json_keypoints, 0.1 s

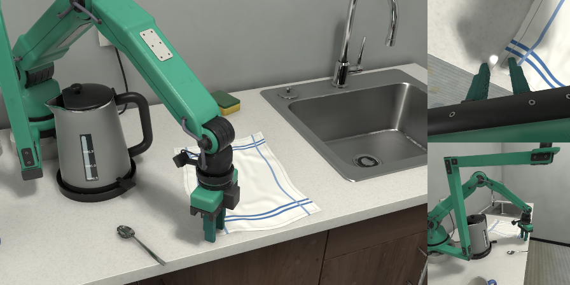R 296 -469 15, 0 0 -100, 72 70 0, 30. Camera 62 -1109 653, 29 79 -54, 94 -34 0
{"arm": {"points": [295.7, -468.8, 134.9, 277.6, -486.0, 14.9, 313.5, -451.2, 14.9]}}

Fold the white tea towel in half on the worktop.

{"arm": {"points": [295.7, -468.5, 130.6, 277.7, -485.8, 10.6, 313.6, -451.0, 10.6]}}
